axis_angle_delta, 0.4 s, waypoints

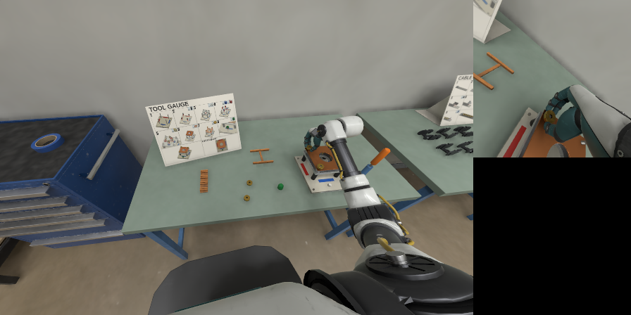R 529 -480 964, 0 0 -100, 100 -5 0, 20, tips 13 29 124, 24 63 125, 6 63 125, -10 40 59, -21 40 54. Base. Head -12 48. Camera 73 -23 1502, 65 -14 -75, -21 -98 0

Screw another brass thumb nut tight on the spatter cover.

position: 0.0 0.0 -0.1; rotation: -0.01 0.00 -1.00 50.7; gripper: 0.5; thumb: 0.5 1.8 -0.6; index: -0.2 -1.0 -0.3; middle: 0.0 -0.9 -0.3; ring: 0.0 0.1 -0.1; little: 0.0 0.1 -0.2
base: 0.0 0.0 0.0
